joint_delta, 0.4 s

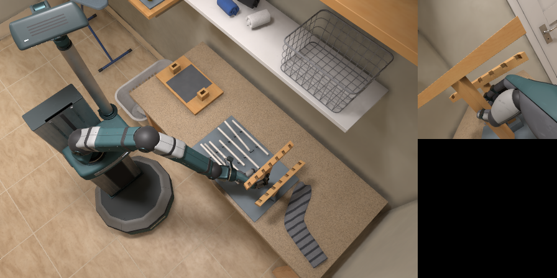R joints -39 60 82 -42 83, 658 522 189, 23 95 -21, 97 -24 0, 11, tips 16 33 124, 22 59 125, 5 60 125. Torso joints 713. Base. Camera 834 71 1531, -32 26 -91, 67 75 -3

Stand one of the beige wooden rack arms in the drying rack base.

R500475511514500489t506539480i497474487m499485493 B500500500
